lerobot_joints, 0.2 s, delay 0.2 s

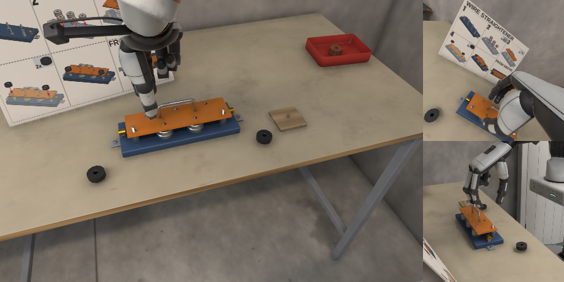R joints -34 18 100 -50 44 54, 633 301 132, -1 -1 -100, 100 -10 -1, 50, tips 21 31 177, 34 102 178, 9 102 178, -14 57 94, -31 55 84. Torso joints 465. Camera 139 359 507, 65 -25 -72, -36 -93 0
{"j1.pos": -33.8, "j2.pos": 18.4, "j3.pos": 100.4, "j4.pos": -50.0, "j5.pos": 44.2, "j6.pos": 53.8, "grip.pos": 37, "thumb_x.pos": 20.9, "thumb_y.pos": 31.2, "thumb_z.pos": 176.9, "index_x.pos": 34.0, "index_y.pos": 102.2, "index_z.pos": 177.9, "middle_x.pos": 9.0, "middle_y.pos": 102.4, "middle_z.pos": 178.1, "ring_x.pos": -13.7, "ring_y.pos": 57.2, "ring_z.pos": 93.9, "little_x.pos": -30.7, "little_y.pos": 55.5, "little_z.pos": 84.1, "t1.pos": 464.9}

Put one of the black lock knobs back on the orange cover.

{"j1.pos": -41.1, "j2.pos": 21.7, "j3.pos": 96.6, "j4.pos": -53.6, "j5.pos": 49.1, "j6.pos": 60.1, "grip.pos": 37, "thumb_x.pos": 21.1, "thumb_y.pos": 30.3, "thumb_z.pos": 176.9, "index_x.pos": 34.0, "index_y.pos": 102.3, "index_z.pos": 177.9, "middle_x.pos": 9.0, "middle_y.pos": 102.5, "middle_z.pos": 178.0, "ring_x.pos": -13.7, "ring_y.pos": 57.3, "ring_z.pos": 93.3, "little_x.pos": -30.4, "little_y.pos": 55.5, "little_z.pos": 84.2, "t1.pos": 464.9}
